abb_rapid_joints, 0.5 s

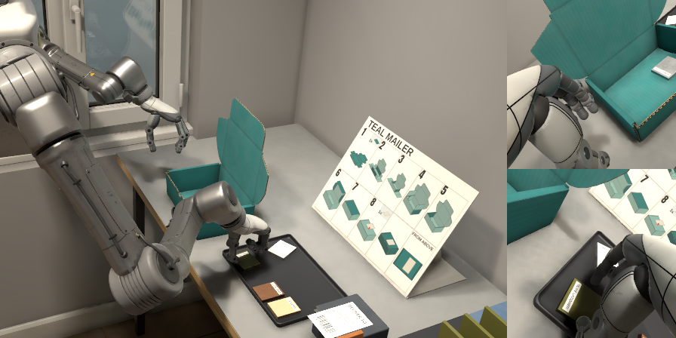R joints 21 40 -57 106 7 -59 57, 564 -172 763, 1 0 -100, 98 22 1, 29, tips 14 19 128, 17 82 129, 7 47 78, -10 43 70. L joints 14 62 -49 129 23 -52 59, 492 240 863, -5 -17 -98, -97 26 0, 53, tips 13 -16 134, 25 -85 136, 6 -86 135, -11 -86 131. Torso joints 791. Base. Camera -51 -1369 1775, 40 77 -50, 91 -42 8
T_ROB_R: MoveAbsJ [20.6,39.7,-56.6,105.9,7.3,-59.0,56.7], vmax, fine, tool0;
T_ROB_R: g_MoveTo 29.4;
T_ROB_R: Set_thumb [14.0,19.0,127.9];
T_ROB_R: Set_index [16.8,82.1,129.3];
T_ROB_R: Set_middle [6.6,47.2,77.8];
T_ROB_R: Set_ring [-10.4,43.5,69.6];
T_ROB_L: MoveAbsJ [13.9,62.4,-49.3,128.9,23.2,-52.5,58.8], vmax, fine, tool0;
T_ROB_L: g_MoveTo 53.1;
T_ROB_L: Set_thumb [12.9,-16.1,134.1];
T_ROB_L: Set_index [25.0,-85.2,135.8];
T_ROB_L: Set_middle [6.4,-85.5,135.4];
T_ROB_L: Set_ring [-11.0,-85.7,131.1];
Set_torso [791.5];
Set_base [0.0,0.0,0.0];

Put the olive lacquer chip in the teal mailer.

T_ROB_R: MoveAbsJ [20.1,39.5,-57.4,104.0,6.2,-56.6,57.7], vmax, fine, tool0;
T_ROB_R: g_MoveTo 33.3;
T_ROB_R: Set_thumb [13.0,13.9,127.3];
T_ROB_R: Set_index [16.8,78.3,123.4];
T_ROB_R: Set_middle [6.6,46.7,80.7];
T_ROB_R: Set_ring [-10.3,43.2,71.8];
T_ROB_L: MoveAbsJ [14.0,62.3,-49.3,128.8,23.3,-52.5,58.8], vmax, fine, tool0;
T_ROB_L: g_MoveTo 52.9;
T_ROB_L: Set_thumb [13.1,-16.6,134.1];
T_ROB_L: Set_index [25.0,-85.0,135.8];
T_ROB_L: Set_middle [6.3,-84.9,135.3];
T_ROB_L: Set_ring [-11.0,-85.4,131.1];
Set_base [-0.1,-0.1,0.0];
